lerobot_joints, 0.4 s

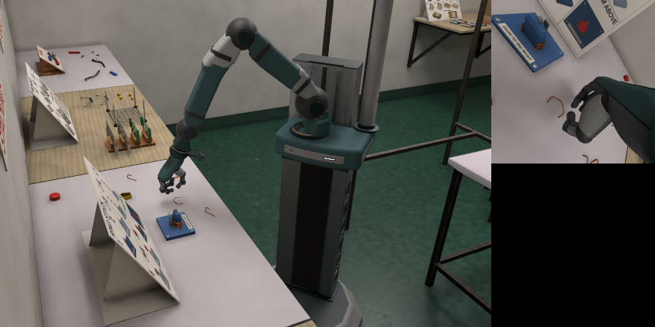R joints 54 39 117 2 -23, 337 -385 36, -32 5 -95, 78 -56 -29, 3, tips 18 34 106, 19 60 108, 7 43 74. Torso joints 705. Base. Camera 1541 435 916, -80 -37 -47, -42 91 2
{"j1.pos": 54.4, "j2.pos": 39.5, "j3.pos": 116.5, "j4.pos": 2.5, "j5.pos": -22.6, "grip.pos": 3, "thumb_x.pos": 17.5, "thumb_y.pos": 34.2, "thumb_z.pos": 106.4, "index_x.pos": 18.6, "index_y.pos": 60.3, "index_z.pos": 108.1, "middle_x.pos": 6.5, "middle_y.pos": 43.2, "middle_z.pos": 74.3, "t1.pos": 704.9, "forward.pos": 0.0, "left.pos": 0.0, "turn_left.pos": 0.0}

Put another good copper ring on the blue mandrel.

{"j1.pos": 56.2, "j2.pos": 40.8, "j3.pos": 124.7, "j4.pos": -19.8, "j5.pos": 5.0, "grip.pos": 3, "thumb_x.pos": 17.6, "thumb_y.pos": 34.2, "thumb_z.pos": 106.4, "index_x.pos": 18.6, "index_y.pos": 60.3, "index_z.pos": 108.0, "middle_x.pos": 6.5, "middle_y.pos": 43.1, "middle_z.pos": 73.7, "t1.pos": 704.9, "forward.pos": 0.0, "left.pos": 0.0, "turn_left.pos": 0.0}
